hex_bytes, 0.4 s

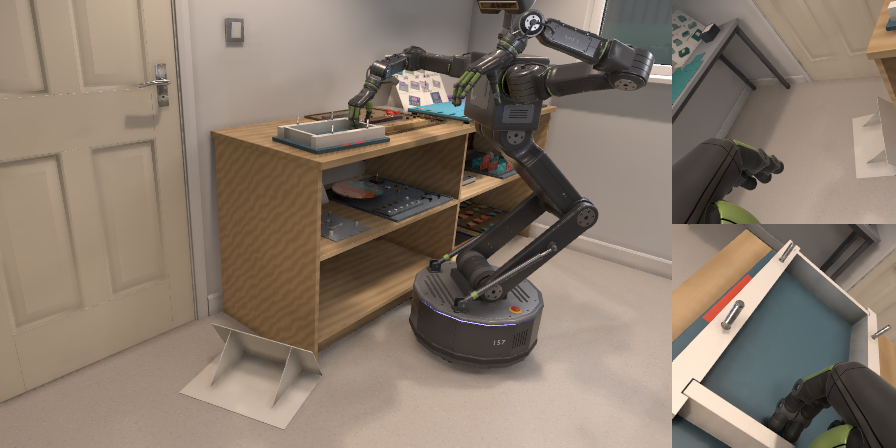R 111 385 2013, 2 100 2, -76 3 -64, 26, tips 15 26 124, 24 68 125, 6 67 125, -10 40 62, -21 38 58. L 384 197 1420, 0 100 0, 99 0 12, 96, tips 15 12 123, 21 -106 124, 4 -106 125, -13 -107 122, -28 -104 102. Base. Camera 1254, 1 37 93, 100 -3 0

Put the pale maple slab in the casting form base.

7FE7FB7B28008008009A180176680180289B8018008A3806801800822800800800800800800800800800000800800800800800800800800800800800800800800800800800800
